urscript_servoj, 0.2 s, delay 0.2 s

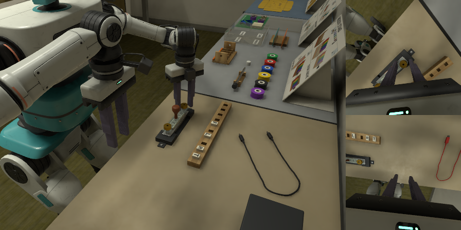R joints 100 50 -77 122 -74 103 79, 355 -189 188, 0 0 -100, -7 -100 0, 39. L joints 55 43 -52 119 73 -111 24, 393 197 51, 1 0 -100, 65 76 0, 41. Torso joints 256. Base. Camera 664 -628 613, -29 77 -57, 93 36 0
servoj([1.7400, 0.8698, -1.3470, 2.1325, -1.2851, 1.8011, 1.3832]) # right
rq_move(177) # right
servoj([0.9614, 0.7577, -0.9152, 2.0762, 1.2674, -1.9392, 0.4113]) # left
rq_move(173) # left
set_torso([0.256])
set_base([0.000, 0.000, 0.0000])

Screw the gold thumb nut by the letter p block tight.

servoj([0.9622, 0.7558, -0.9161, 2.0752, 1.2667, -1.9399, 0.4130]) # left
rq_move(179) # left
set_base([0.000, 0.000, 0.0001])
